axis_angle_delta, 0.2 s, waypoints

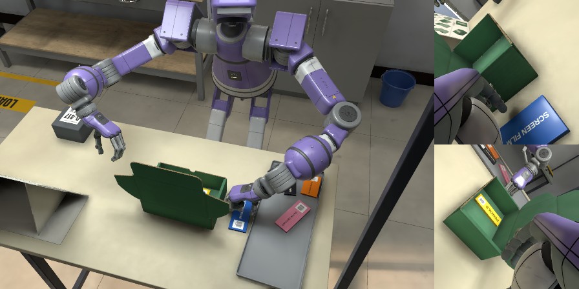R 543 -280 990, 35 -1 -94, 2 100 0, 43, tips 15 18 124, 21 75 125, 4 76 125, -12 76 122. L 538 148 830, 13 -3 -99, 1 100 -3, 41, tips 15 -9 124, 15 -85 126, 6 -44 74, -10 -40 66. Base. Camera 1225 286 1916, -64 -20 -74, -28 96 -2

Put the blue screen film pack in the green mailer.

right position: 0.0 0.0 0.0; gripper: 4.3; thumb: 0.0 0.1 0.0; index: 0.0 0.0 0.0; middle: 0.0 0.0 0.1; ring: 0.0 0.0 0.0
left position: -0.1 -0.1 -0.8; gripper: 4.1; thumb: 0.0 0.0 0.0; index: 0.0 0.0 0.0; middle: 0.0 0.0 0.1; ring: 0.0 0.1 0.0
base: 0.0 0.0 0.0
